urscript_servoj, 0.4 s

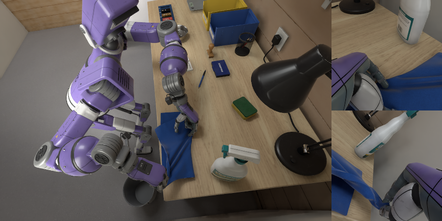R joints -36 41 96 135 -113 70 -173, 260 -553 82, 10 -36 -93, 94 -28 21, 0, tips 15 41 123, 17 55 125, 7 45 63, -10 43 56. L joints 128 -19 -93 80 73 -58 99, 372 -351 23, -38 -40 -83, -91 34 24, 27, tips 15 -17 124, 15 -75 125, 7 -43 75, -10 -40 66. Torso joints 331. Camera 329 -630 672, -3 53 -85, 99 -10 -10
servoj([-0.6349, 0.7226, 1.6793, 2.3549, -1.9764, 1.2150, -3.0107]) # right
rq_move(255) # right
set_thumb([0.015, 0.041, 0.123]) # right
set_index([0.017, 0.055, 0.125]) # right
set_middle([0.007, 0.045, 0.063]) # right
set_ring([-0.010, 0.043, 0.056]) # right
servoj([2.2301, -0.3294, -1.6170, 1.3944, 1.2731, -1.0087, 1.7231]) # left
rq_move(182) # left
set_thumb([0.015, -0.017, 0.124]) # left
set_index([0.015, -0.075, 0.125]) # left
set_middle([0.007, -0.043, 0.075]) # left
set_ring([-0.010, -0.040, 0.066]) # left
set_torso([0.331])

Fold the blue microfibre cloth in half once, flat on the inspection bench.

servoj([-0.6708, 0.7163, 1.6963, 2.3398, -1.9636, 1.1870, -3.0167]) # right
set_thumb([0.019, 0.069, 0.109]) # right
set_index([0.022, 0.026, 0.108]) # right
set_ring([-0.010, 0.042, 0.056]) # right
servoj([2.2242, -0.3335, -1.6238, 1.3853, 1.2811, -1.0176, 1.7204]) # left
rq_move(170) # left
set_index([0.011, -0.084, 0.125]) # left
set_ring([-0.010, -0.041, 0.066]) # left
